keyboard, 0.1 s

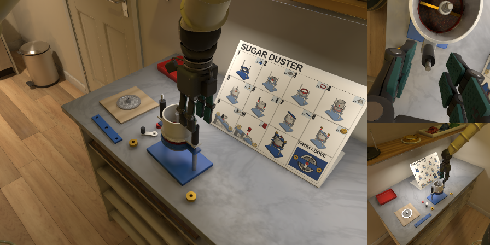R 31 467 563, 0 100 0, 77 0 64, 44. Base. Camera 680, 0 65 76, 100 0 0

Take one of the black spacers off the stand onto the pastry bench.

> f11 s1
